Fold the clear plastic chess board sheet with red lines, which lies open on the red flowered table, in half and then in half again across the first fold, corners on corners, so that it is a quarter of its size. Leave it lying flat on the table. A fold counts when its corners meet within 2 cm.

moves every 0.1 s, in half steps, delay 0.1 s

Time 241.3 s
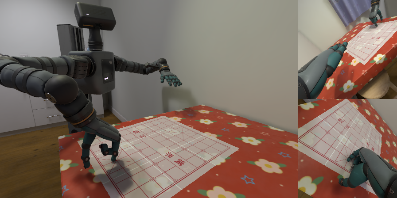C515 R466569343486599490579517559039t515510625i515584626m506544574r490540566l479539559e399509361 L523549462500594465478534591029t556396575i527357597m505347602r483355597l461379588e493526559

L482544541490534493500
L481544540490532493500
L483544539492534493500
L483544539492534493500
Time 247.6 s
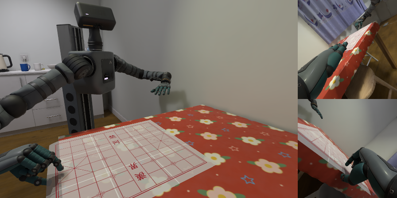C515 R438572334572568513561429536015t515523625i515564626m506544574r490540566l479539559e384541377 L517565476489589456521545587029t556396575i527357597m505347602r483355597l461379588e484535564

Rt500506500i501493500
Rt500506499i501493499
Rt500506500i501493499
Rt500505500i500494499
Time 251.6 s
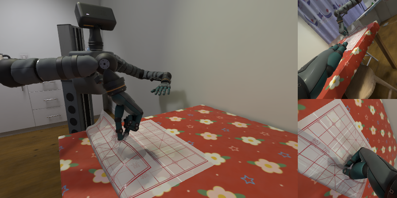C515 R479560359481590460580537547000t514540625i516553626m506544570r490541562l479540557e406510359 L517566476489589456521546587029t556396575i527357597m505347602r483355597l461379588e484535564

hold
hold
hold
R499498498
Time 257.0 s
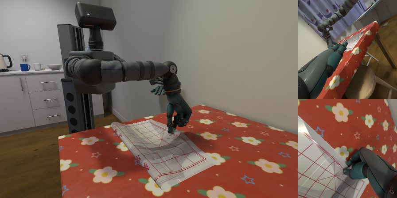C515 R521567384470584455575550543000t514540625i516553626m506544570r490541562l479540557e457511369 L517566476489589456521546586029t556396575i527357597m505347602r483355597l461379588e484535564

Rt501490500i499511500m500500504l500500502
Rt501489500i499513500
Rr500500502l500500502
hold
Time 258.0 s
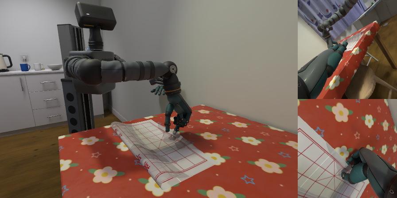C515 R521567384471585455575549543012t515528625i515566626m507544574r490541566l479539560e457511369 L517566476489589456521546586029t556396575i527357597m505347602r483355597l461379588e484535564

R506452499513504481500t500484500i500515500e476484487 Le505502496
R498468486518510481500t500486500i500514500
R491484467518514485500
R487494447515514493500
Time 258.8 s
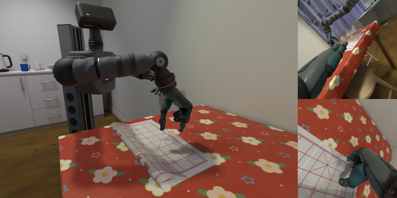C515 R519559369482595476589527538040t515509625i515585626m507544574r490541566l479539560e443510362 L517565476489589456521546586029t556396575i527357597m505347602r483355597l461379588e484535564

R481498434510510498500
R481500434510512498500
R483500433509512496500
R483500433509514496500
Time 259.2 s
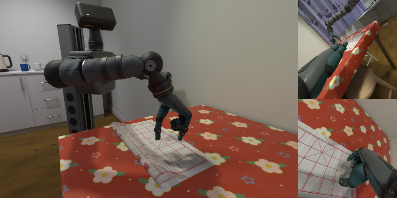C515 R515559354482597485592522532040t515509625i515585626m507544574r490541566l479539560e438511360 L517566476489589456521546586029t556396575i527357597m505347602r483355597l461379588e484535564

R483506444512516497500
R485516458512516497500
R491526476507510497500e502506499
R497538493e504508500
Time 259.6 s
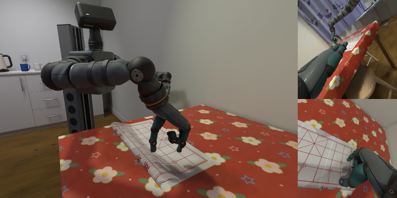C515 R512561343483599496596517523040t515509625i515585626m507544574r490541566l479539560e436513360 L517565476489589456521546587029t556396575i527357597m505347602r483355597l461379588e484535564

R500540500500502500500e505510502
R499534503
R499520503
hold
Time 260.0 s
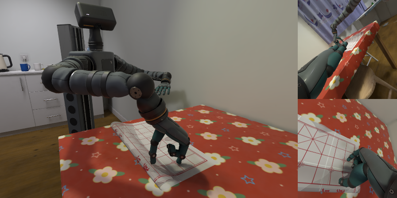C515 R512570342483599497596517522040t515509625i515584626m507544574r490541566l479539560e436515360 L517566476489589456521546587029t556396575i527357597m505347602r483355597l461379588e484535564

hold
R486504489500498500500
R475504474500496500500i499501499
R468504468499496503500t500501500
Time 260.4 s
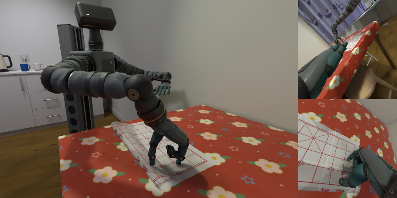C515 R510570341485599497596516523041t515509625i516586626m507544574r490541566l479539560e435515360 L517566476489589456521546586029t556396575i527357597m505347602r483355597l461379588e484535564

R469502470499496503500t500505500i500495500m500500499r500500499l500500499
R468502473499496503500t500511499i501489500m500500497r500500497l501500497
R465502472499496503500
R462502475499496503500m500500497r499500497l501501497
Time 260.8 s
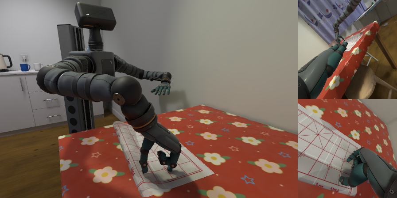C515 R504570334484599496595516526030t515517624i515579625m507544572r491541564l479539558e433515359 L517566476489589456521546586029t556396575i527357597m505347602r483355597l461379588e484535564

R461500476498496501500t500503500i500496500m500500497r499500497l500500497
R455500474498494501500i500498500m500500497l500501498
R452500472500494500500r500501499
R446500470500494500500m499500500l500501501
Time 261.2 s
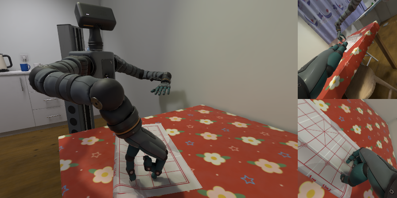C515 R495570328484599495594517530023t515521624i516575625m507544568r490541561l479540555e429515359 L517565476489589456521546586029t556396575i527357597m505347602r483355597l461379588e484535564

R440500470500492500500m500500502r500500501
R434502475501492502500r500500502l500500502
R430502482499492503500m500500502
R430502486498492501500m500500502r500500502
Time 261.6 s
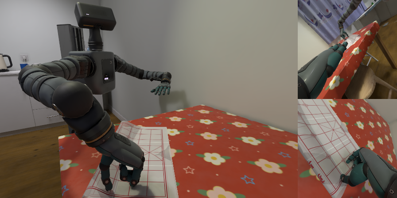C515 R482570322485599494592516535023t515521624i516575625m506544570r490541562l478540556e422515358 L517565476489589456521546586029t556396575i527357597m505347602r483355597l461379588e484535564

R428502491500490500500l501499501
R427502498501490502500t500499500
R427502505499492503500m500500501r500499501
R429502513499492503500l500500501
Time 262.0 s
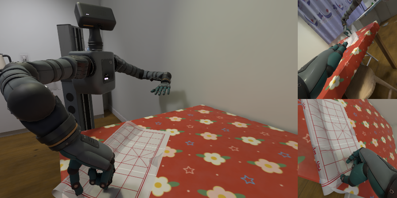C515 R466570320485599493590516541024t515521624i515575625m506544572r490541564l479539558e411513359 L517566476489589456521546587029t556396575i527357597m505347602r483355597l461379588e484535564

R428502520501490502500r500500501
R431504527501490502500
R434504534501490502500t500493500i499506500m500500502r500500502l500500501e439486521
R439504544501490502500t500489500i500512500
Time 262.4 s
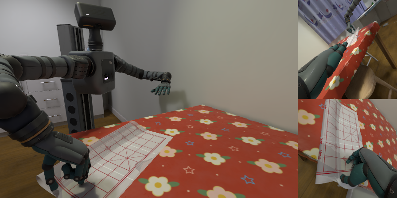C515 R451570325486599492587517547024t515520624i515575625m506544572r490540565l479539559e398508362 L517565476489589456521546586029t556396575i527357597m505347602r483355597l461379588e484535564

R444504550501490502500i500513500
R449504556501492502500i501510500
R454506558501492502500i501506501
R461506560501492502500i502503501
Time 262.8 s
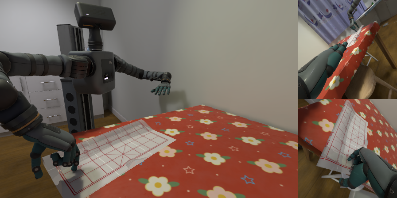C515 R440570335487599490584516552041t515510624i514588624m506544574r490540566l478539559e385504368 L517566476489589456521546586029t556396575i527357597m505347602r483355597l461379588e484535564

R468506559502492504500
R474508554502492504500i503499501
R480508547500494504500i503498501
R487508530500496504500i503497501
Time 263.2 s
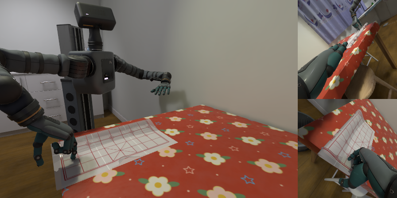C515 R434569347488599490581516556042t515509624i514588625m506544574r490540566l478539559e376501375 L517566476489589456521546586029t556396575i527357597m505347602r483355597l461379588e484535563

hold
Ri503498500
Ri503498500
hold
Ri502497500 L497498497
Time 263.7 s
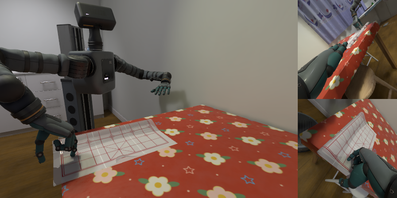C515 R433569349488599490581516557041t515509624i515586625m506544574r490540566l478539559e374501377 L517566476489589456521546586029t556396575i527357597m505347602r483355597l461379588e484535563

R488508499 L482500475
R482508495 L467500451e510504489
R478508490i502496501 L460500441e515504484
R478506490501500502500i501495501 L461500439
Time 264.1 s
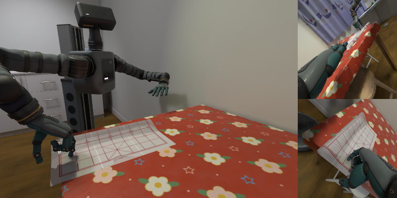C515 R431569348487599490580516558041t515509624i516587625m506544574r490540566l478539559e374501377 L512566469489589456521545587029t556396575i527357597m505347602r483355597l461379588e485536562

R483504492506508493500 L461500439
R490502493509516485500i500494500 L460500441
R494500496512514479500i500496500 L460500441
R496498500515510475500i499501500 L461500443
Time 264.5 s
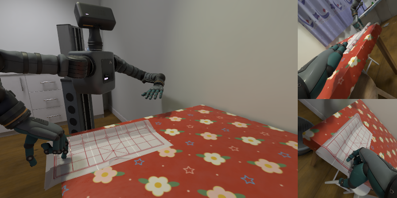C515 R429570346495600497585506552039t515509624i517582626m506544574r490540566l478539559e372502379 L503566455489589456521545587029t556396575i527357597m505347602r483355597l461379588e489538557

R495500498515506475500 L461502443
R494504496514502474500i499503499 L463502442
R494506496516500473500 L463502442
R491506495516500473500i499501500e505544496 L461504443e523508454
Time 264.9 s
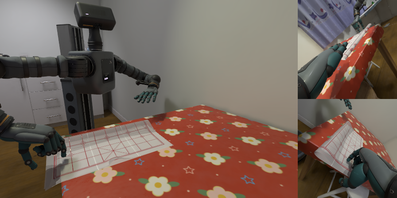C515 R428570346516598508586482548039t515509624i516584625m506544574r490540566l478539559e370508380 L495566442489589456521545587029t556396575i527357597m505347602r483355597l461379588e494541549

R491506495514500474500e505552498 L461506443
R491508495516500473500e510556498 L461504443
R492508497516498473500e518558492 L463506442
R495506498516498473500e522554494 L463508442
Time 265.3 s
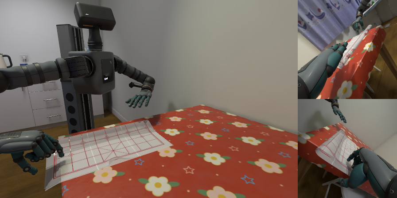C515 R427572345536591520579458544040t515509624i515585626m506544574r490540566l478539559e371519380 L486568429489589456521545587029t556396575i527357597m505347602r483355597l461379588e498544537

R497504499514500474500e523550494 L462512445
R501502502516500473500t500503500i500498500e526550495 L462514445
R508502507516500473500t500505500i500496500e528552498 L463518444
R514502511515500475500t500505500i500496500e528548498 L465526448
